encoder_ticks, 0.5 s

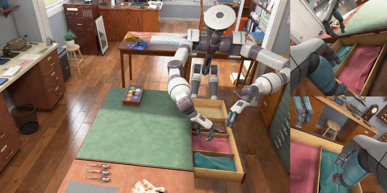R joints 118 16 -80 32 117 -66 -63, 1021 -96 864, 4 9 -99, 34 94 10, 25, tips 21 36 153, 30 81 154, 6 81 154. L joints 117 49 -93 105 51 -38 39, 836 100 844, 24 -11 -96, -80 54 -26, 63, tips 21 -16 153, 30 -100 155, 6 -100 154. Torso joints 326. Base. Camera 2113 -292 1849, -83 -13 -55, -16 99 0
3388,2234,1136,2410,3382,1294,1326,25,21,36,153,30,81,154,6,81,154,3379,2605,989,3238,2630,1616,2491,63,21,-16,153,30,-100,155,6,-100,154,326,0,0,2048

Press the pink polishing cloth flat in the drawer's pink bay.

3388,2234,1136,2410,3383,1293,1326,25,22,36,153,30,81,154,6,81,155,3359,2497,1007,3156,2494,1460,2633,69,21,-13,153,30,-102,155,6,-103,154,325,0,0,2048
